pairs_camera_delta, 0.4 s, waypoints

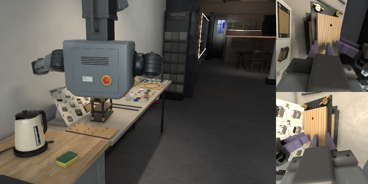R -254 10 1805, -38 70 61, 91 41 10, 29. L -337 5 1815, 49 74 46, 85 -31 -42, 29. Base. Camera 690, 2 -96 -26

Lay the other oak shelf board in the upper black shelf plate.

R: position x=-10 y=+0 z=-1 rotation rx=+0.2 ry=-0.9 rz=+1.4 grip=-3 | L: position x=+9 y=+1 z=-2 rotation rx=-0.3 ry=+1.0 rz=-0.4 grip=-3 | base forward=+0 left=+0 turn_left=+0.0
